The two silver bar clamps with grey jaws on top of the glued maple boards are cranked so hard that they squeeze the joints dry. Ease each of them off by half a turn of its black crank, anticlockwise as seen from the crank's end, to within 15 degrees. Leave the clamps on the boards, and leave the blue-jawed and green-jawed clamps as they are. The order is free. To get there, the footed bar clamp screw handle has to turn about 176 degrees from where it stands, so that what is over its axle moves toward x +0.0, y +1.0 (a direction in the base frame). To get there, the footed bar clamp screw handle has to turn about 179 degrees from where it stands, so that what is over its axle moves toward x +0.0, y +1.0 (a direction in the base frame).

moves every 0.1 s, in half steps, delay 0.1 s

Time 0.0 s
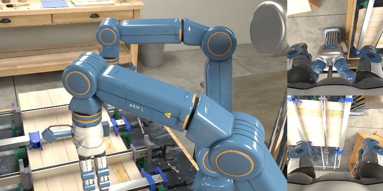C530 R481640488500600500537500407115t500428616i515570617m485570617e558586480 L477628395500600500463500593114t500572616i515429617m485429617e549596376

hold
R500504500 L500504500
R500512500e500514500 L500512500e500514500
R502524501e500528500 L502524501e500528500
R502538501e500538500 L502538501e500538500
R500546500e500540500 L500546500e502538499
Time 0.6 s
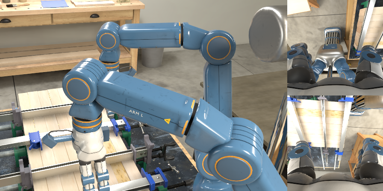C530 R481644488500600500537500407115t500428616i515570617m485570617e558589480 L477632395500600500463500593114t500572616i515429617m485429617e549599376

R500550500e500540500 L500550500e502538499
R500544500e500540500 L500544500e502538499
R502538501e500540500 L502538501e500540500
R502538501e500540500 L502538501e500540500
R500540500e500540500 L500540500e500540500
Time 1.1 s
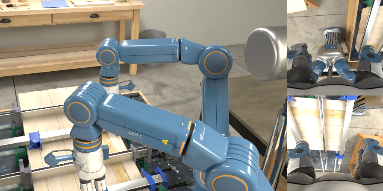C530 R481657488500600500537500407115t500428616i515570617m485570617e558600480 L477645395500600500463500593114t500572616i515429617m485429617e549610376

R500540500e500540500 L500540500e500540500
R500538500e500540500 L500538500e500540500
R502536501e500540500 L502536499e500540500
R502538501e500540500 L502538499e500540500
R501540498e500540500 L500540500e500540500
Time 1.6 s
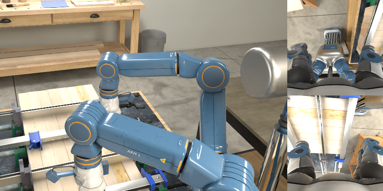C530 R481669488500600500537500407115t500428616i515570617m485570617e558614480 L478657395500600500463500593114t500572616i515429617m485429617e550623376

R500538500e500540500 L500538500e500540500
R500536500e500540500 L500534500e498542501
R500528500e500540500 L502526501e495544503
R500516500e500526500 L502516501e497530503
L500506500
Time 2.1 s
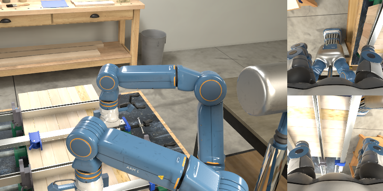C530 R481677488500600500537500407115t500428616i515570617m485570617e558622480 L478665395500600500463500593114t500572616i515429617m485429617e549633376

hold
R502500501
hold
hold
R514500508499502502500t500504500i500495500m500495500
R532500518498502506500t500510500i500489500m500489500
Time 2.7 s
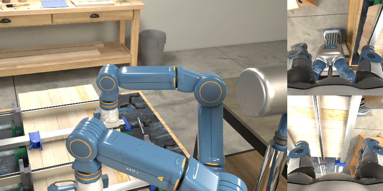C530 R481678488500600500537500407115t500428616i515570617m485570617e558624480 L477665395500600500463500593114t500572616i515429617m485429617e549634376

R560502535497504510500t500511500i500489500m500489500
R583506550494508513500t500510499i500490499m500490499
R591510557493510515500t500510499i500490499m500490499
R593512558493508515500t500511500i500489500m500489500
R591516557494508513500t500512500i500488500m500488500
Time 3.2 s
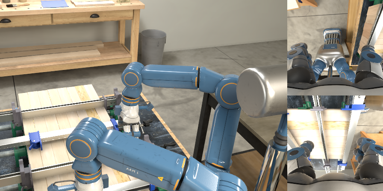C530 R498679499490599496531500405091t500442616i515556617m485556617e578624478 L477665395500600500463500593114t500572616i515429617m485429617e549634376

R592518555496510513500t500512500i500488500m500488500
R592522555496510513500t500511500i500488500m500488500e575522479
R592524555494508513500t500502500i500498500m500498500e566524482
R588528556494508513500t500509499i500493499m500493499e562526488
R588532556496508513500t500504500i500496500m500496500e559530493
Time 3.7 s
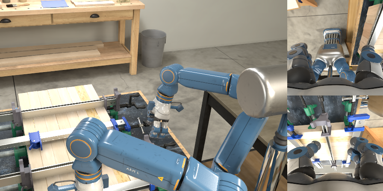C530 R524685514476597492524498403062t500457616i515541618m485541618e600630473 L477665395500600500463500593114t500572616i515429617m485429617e549634376

R586536553496508513500t500506499i500495499m500495499e554532495
R582538552494508513500t500513497i500489498m500489498e548532500
R573542547494508513500t500501500i500499500m500499500
R559542541497508511500t500497501i500502501m500502501
R538534526498506506500
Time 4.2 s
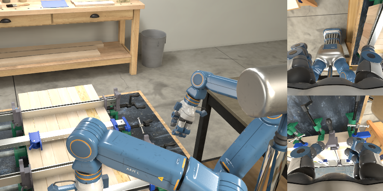C530 R547695529462592489517495402044t500467615i515533616m485533616e615639473 L477665395500600500463500593114t500572616i515429617m485429617e549634376

R521522515499504502500e518520510
R506512506
hold
R500500500500500500500
hold
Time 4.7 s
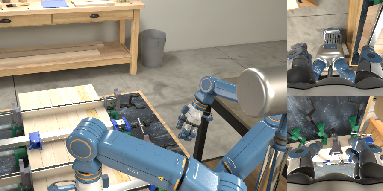C530 R552701533459590489514495401054t500461616i515537618m485537618e619644475 L477665395500600500463500593114t500572616i515429617m485429617e549634376

R500500500t500503500i500497500m500497500
R496510501t500505500i500495500m500495500
R487522500502500501500t500505500i500495500m500495500
R482534499504500501500t500506500i500495500m500495500
R480542498t500506500i500494500m500494500
R482542499502500501500t500506500i500494500m500494500
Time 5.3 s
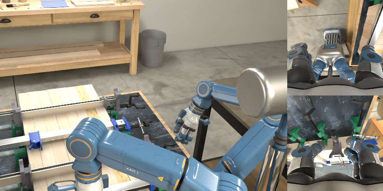C530 R549708532458590491514496401041t500468616i515531618m485531618e619644478 L477665395500600500463500593114t500572616i515429617m485429617e549634376

R484536499t500506500i500494500m500494500
R487528500t500506500i500494500m500494500
R490522499t500506500i500494500m500494500
R492514498t500506500i500494500m500494500
R496506499t500506500i500494500m500494500
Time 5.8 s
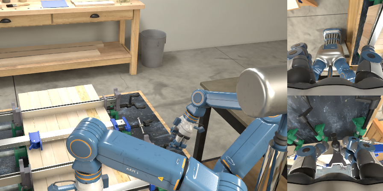C530 R546715532458590491514497401026t500475616i515524618m485524618e618645481 L477665395500600500463500593114t500572616i515429617m485429617e549634376

R500502500t500506500i500494500m500494500
R501502498t500506499i500494499m500494499
R501500496502500501500t500506499i500493499m500493499
R502500492t500501499i500494499m500499499
R507500485502500501500t500502499i500496501m500498499
